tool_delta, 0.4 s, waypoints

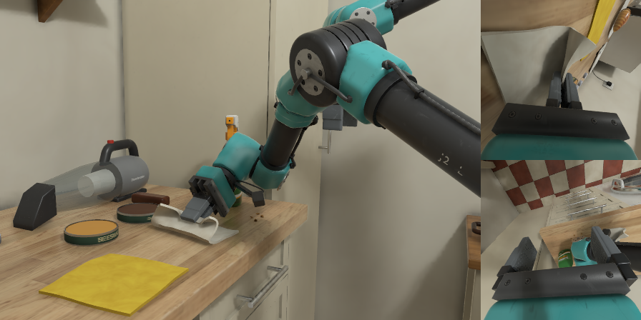R 210 78 947, 0 100 0, -50 0 -87, 94. L -91 265 869, -51 57 -64, -35 -82 -45, 5. Camera 301, 0 17 99, 100 -1 0

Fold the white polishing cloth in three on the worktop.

L500503500500500500523
